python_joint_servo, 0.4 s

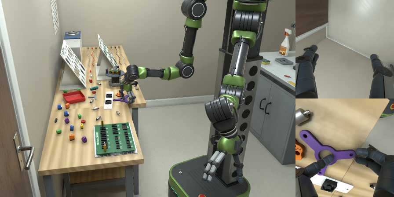R joints 9 -1 99 -36 -83 -112, 473 -341 805, 0 1 -100, -24 97 1, 47, tips 0 -33 130, 12 32 131, -12 31 131. L joints 41 37 76 -30 -114 -46, 532 686 992, 33 34 -88, -94 6 -33, 126, tips 0 75 145, 12 -74 147, -12 -74 147. Torso joints 650. Base. Camera 1101 1258 1654, -40 -81 -43, -90 44 1
right.servo_j([0.148, -0.009, 1.728, -0.629, -1.446, -1.962])
right.gripper.move(0.047)
right.move_thumb(0.000, -0.033, 0.130)
right.move_index(0.012, 0.032, 0.131)
right.move_middle(-0.012, 0.031, 0.131)
left.servo_j([0.716, 0.639, 1.333, -0.524, -1.986, -0.804])
left.gripper.move(0.126)
left.move_thumb(0.000, 0.075, 0.145)
left.move_index(0.012, -0.074, 0.147)
left.move_middle(-0.012, -0.074, 0.147)
torso.move(0.650)
base.move(0.000, 0.000, 0.000)

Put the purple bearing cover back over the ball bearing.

right.servo_j([0.149, -0.009, 1.728, -0.629, -1.445, -1.962])
right.gripper.move(0.038)
right.move_thumb(0.000, -0.029, 0.130)
right.move_index(0.012, 0.027, 0.131)
right.move_middle(-0.012, 0.027, 0.131)
left.servo_j([0.716, 0.640, 1.331, -0.523, -1.985, -0.803])
